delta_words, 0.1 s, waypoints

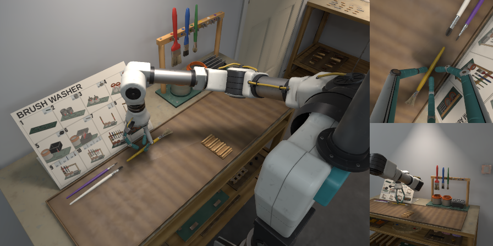R -151 824 672, 0 100 -1, -71 0 71, 24, tips 0 -19 200, 16 9 199, -15 9 200. Base. Camera 851, 1 72 70, 100 -2 0

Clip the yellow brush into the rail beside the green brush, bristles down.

R down 10 tipaway 0 close 1t500501500i500500500m501499500 B500500500
